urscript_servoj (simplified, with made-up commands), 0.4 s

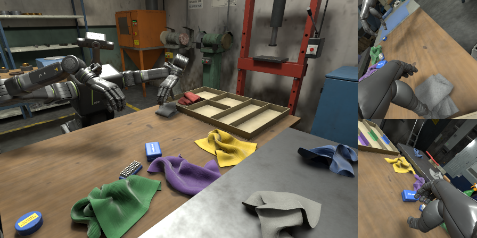R joints 138 51 -91 100 87 -61 30, 629 -173 967, 24 11 -97, 88 40 26, 45, tips 15 17 124, 21 77 125, 4 77 125, -13 78 122, -28 79 110. L joints 120 50 -76 91 123 -83 -42, 542 177 887, 0 -2 -100, -4 100 -2, 96, tips 15 10 124, 21 -102 125, 4 -103 126, -13 -104 122, -28 -101 104. Torso joints 80. Base. Camera 1356 -553 1272, -64 65 -42, 72 70 -2
right: servoj([2.4096, 0.8917, -1.5817, 1.7475, 1.5155, -1.0597, 0.5303])
right: rq_move(135)
right: set_thumb([0.015, 0.017, 0.124])
right: set_index([0.021, 0.077, 0.125])
right: set_middle([0.004, 0.077, 0.125])
right: set_ring([-0.013, 0.078, 0.122])
right: set_little([-0.028, 0.079, 0.110])
left: servoj([2.0890, 0.8710, -1.3266, 1.5819, 2.1426, -1.4475, -0.7314])
left: rq_move(0)
left: set_thumb([0.015, 0.010, 0.124])
left: set_index([0.021, -0.102, 0.125])
left: set_middle([0.004, -0.103, 0.126])
left: set_ring([-0.013, -0.104, 0.122])
left: set_little([-0.028, -0.101, 0.104])
set_torso([0.080])
set_base([0.000, 0.000, 0.0000])

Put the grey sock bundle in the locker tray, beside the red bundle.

right: set_little([-0.027, 0.079, 0.110])
left: servoj([2.0412, 0.8766, -1.3516, 1.6623, 2.0712, -1.3890, -0.6891])
left: rq_move(8)
left: set_thumb([0.015, 0.004, 0.125])
left: set_index([0.021, -0.102, 0.126])
left: set_middle([0.004, -0.102, 0.126])
left: set_ring([-0.013, -0.100, 0.122])
left: set_little([-0.028, -0.100, 0.105])
set_base([0.000, 0.000, 0.0002])
